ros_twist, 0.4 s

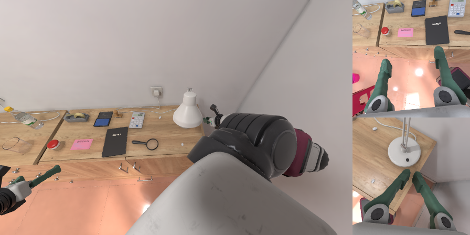R 235 -493 171, 63 -20 -75, -43 -90 -12, 7. L 533 226 297, 61 -31 -73, -47 -88 -2, 100. Camera 98 -55 777, 39 -43 -81, -74 -67 0

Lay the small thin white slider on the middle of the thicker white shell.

right_twist: {linear: {x: -0.005, y: 0.174, z: -0.171}, angular: {x: 0.09, y: 0.28, z: -0.47}}
right_gripper: {position: 0.009}
left_twist: {linear: {x: 0.000, y: 0.000, z: 0.000}, angular: {x: 0.00, y: 0.00, z: 0.00}}
left_gripper: {position: 0.100}
